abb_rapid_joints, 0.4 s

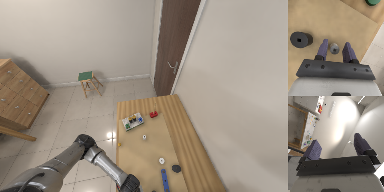R joints 139 6 9 103 143 -54 102, -157 -241 988, -85 49 -20, -41 -35 84, 94. L joints 27 30 -99 122 -139 63 -37, 96 1 59, -35 -40 -85, -76 65 1, 44. Torso joints 490. Base. Head 25 51. Camera 229 32 833, 57 27 -78, 43 -90 0
T_ROB_R: MoveAbsJ [138.8,6.5,8.8,102.8,143.4,-53.6,102.3], vmax, fine, tool0;
T_ROB_R: g_MoveTo 94.0;
T_ROB_L: MoveAbsJ [26.7,29.9,-98.8,122.0,-138.8,62.5,-37.4], vmax, fine, tool0;
T_ROB_L: g_MoveTo 43.5;
Set_torso [489.5];
Set_base [0.0,0.0,0.0];
Set_head [25.3,51.1];

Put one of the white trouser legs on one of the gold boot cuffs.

T_ROB_L: g_MoveTo 20.7;
Set_base [-0.1,-0.1,0.0];
